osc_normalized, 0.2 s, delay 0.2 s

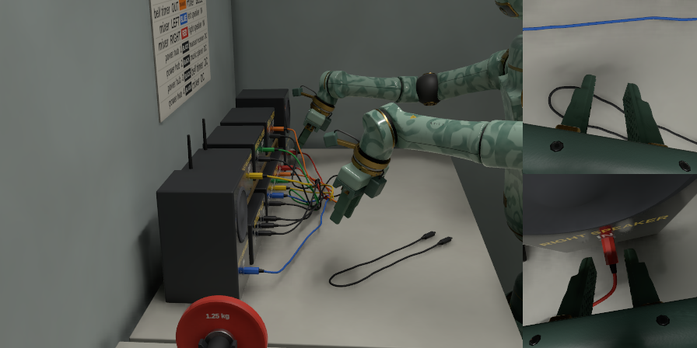R 710 -302 64, 51 3 -86, 7 -100 0, 30. L 509 395 116, 41 -20 -89, -44 -90 0, 30. Base. Camera 366 1735 622, 21 -93 -30, -98 -21 -4

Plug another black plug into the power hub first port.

[-0.126, 0.109, 0.231, 0.002, 0.024, -0.001, 0.46, -0.122, -0.134, -0.030, -0.004, -0.012, -0.398, 0.46, 0.000, 0.000, 0.000]
